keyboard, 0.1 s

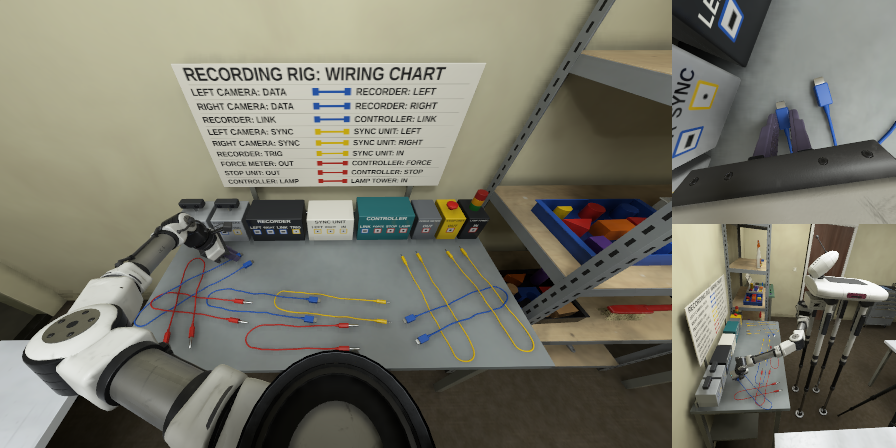R -364 656 481, 32 92 23, 59 0 -81, 17. Base. Head 0 46. Camera 672, 0 72 70, 100 0 0

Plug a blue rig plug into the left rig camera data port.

> x16
